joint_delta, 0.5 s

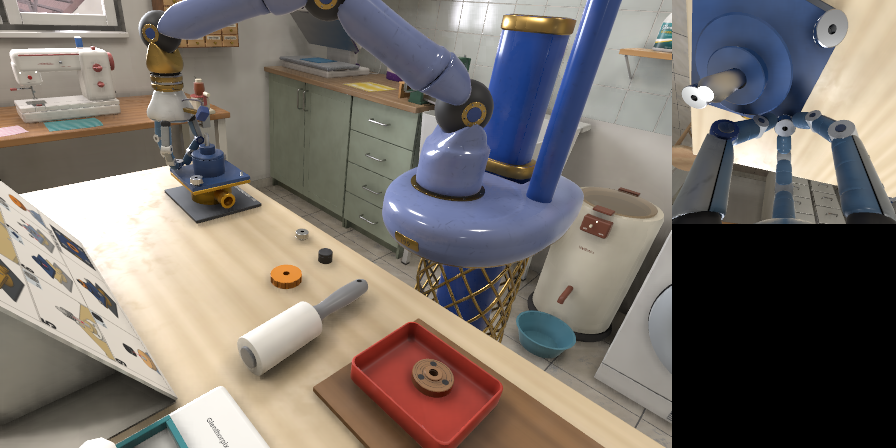R joints 34 50 -16 63 14 68 -40, 496 -400 89, 0 0 -100, 98 -17 0, 20, tips 0 -18 146, 16 10 146, -15 9 147. Torso joints 560. Base. Camera 801 448 410, -60 -64 -48, -75 65 6

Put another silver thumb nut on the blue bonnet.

R500499500501499500499509t500496500i504502499m496502499 B500500500
